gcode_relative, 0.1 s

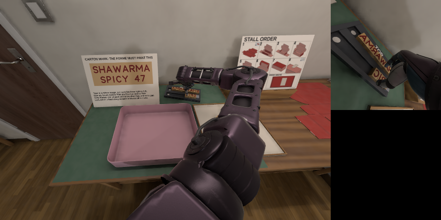R 364 -589 62, -24 -13 -96, 47 -88 0, 27, tips 13 12 105, 12 66 105, 6 37 60, -9 34 53, -18 33 48. Base. Head -49 49. Camera 101 -63 523, 43 -50 -75, -76 -65 0

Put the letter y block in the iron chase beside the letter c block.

G91 G1 X-9.9 Y-5.0 Z1.2 A0.4 B-1.3 C-2.7 S26.6
